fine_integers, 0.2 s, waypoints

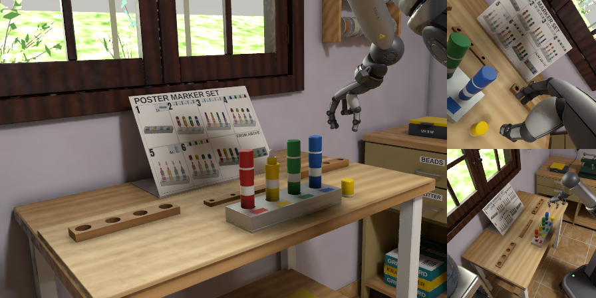R 155 -505 190, 1 0 -100, 59 -81 1, 46, tips 13 10 105, 20 68 105, 5 69 105, -8 34 55. Base. Camera 457 523 365, -1 -98 -21, -100 2 -4
15459,-50538,18981,29864,9648,214,4585,1269,1011,10468,2013,6840,10539,532,6871,10518,-837,3389,5510,0,0,0

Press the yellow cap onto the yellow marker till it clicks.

14206,-51363,14799,29985,9542,68,4610,1283,984,10468,2011,6860,10540,602,6881,10517,-838,3387,5457,18,12,1
